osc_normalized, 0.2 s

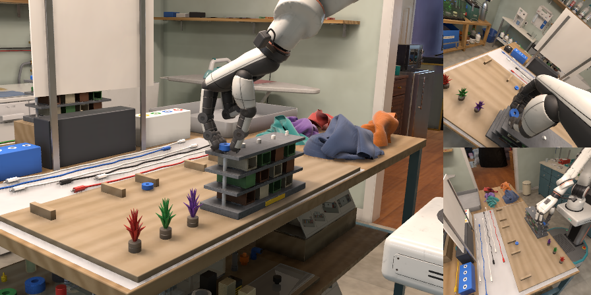R 518 174 1013, 0 2 -100, 100 6 0, 18, tips 21 47 177, 34 86 178, 9 87 178, -14 61 79, -31 60 72. Base. Camera -74 975 1233, 59 -78 -23, -79 -61 3

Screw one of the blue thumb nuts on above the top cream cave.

[0.000, 0.000, 0.000, -0.003, -0.011, -0.211, 0.96, 0.000, 0.000, 0.000, 0.000, 0.000, 0.000, 0.000, 0.000, 0.000, 0.000, 0.000, 0.000, 0.000, 0.000, 0.000, 0.000, 0.000, 0.000]
